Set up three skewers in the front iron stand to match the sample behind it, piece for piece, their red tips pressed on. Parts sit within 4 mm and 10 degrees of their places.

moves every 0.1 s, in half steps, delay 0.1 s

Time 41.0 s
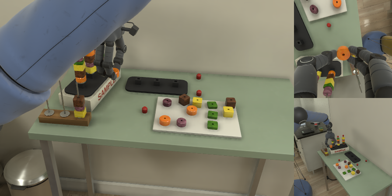C534 R468621467501600498468498405026t500474676i515523678m485522678e524495383

R375496480499462503500
R403504482499472503500
R434510487500484504500
R466508494
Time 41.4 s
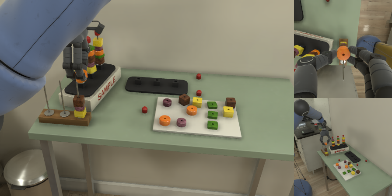C534 R447622464501600498488498401026t500474676i515523678m485522678e515488392

R489502496
hold
hold
hold
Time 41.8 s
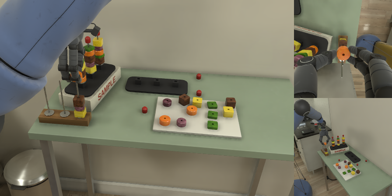C534 R446622464500600498489498401026t500474676i515523678m485522678e515489393

hold
R496504497
R496512497
R497518499
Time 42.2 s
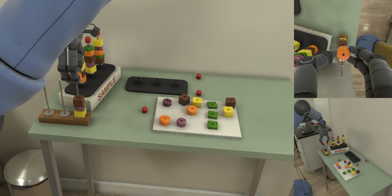C534 R446624464499600498489497401026t500474676i515523678m485522678e515489394

R497524499
R498544496
R498562496
R497556499
